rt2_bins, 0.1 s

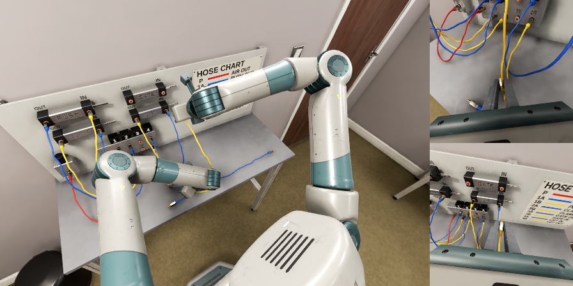R 639 -90 374, 71 -1 -71, -2 -100 0, 14. L 577 8 23, 57 42 -70, 60 -80 0, 14. Base. Camera 111 124 868, 54 -38 -75, -52 -85 6

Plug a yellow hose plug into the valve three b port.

0 128 129 128 128 128 128 254 128 128 128 128 128 128 255 128 128 128
